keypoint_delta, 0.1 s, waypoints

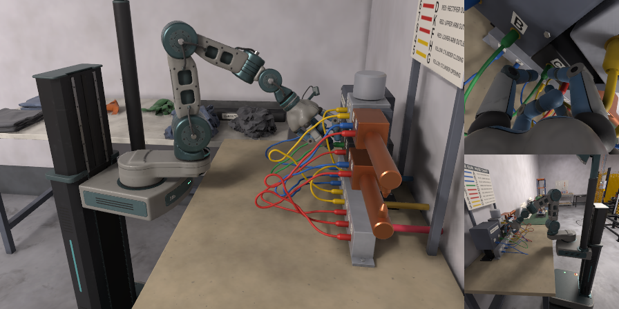R 284 434 1139, 68 72 -14, -19 -1 -98, 25, tips 0 -22 157, 28 0 157, 0 22 157, 23 0 98. Base. Camera 601, -1 38 93, 100 2 0

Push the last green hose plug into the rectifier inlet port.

R492493504502499505501499496t500499500i500500500m500500500r500500501 B500500499
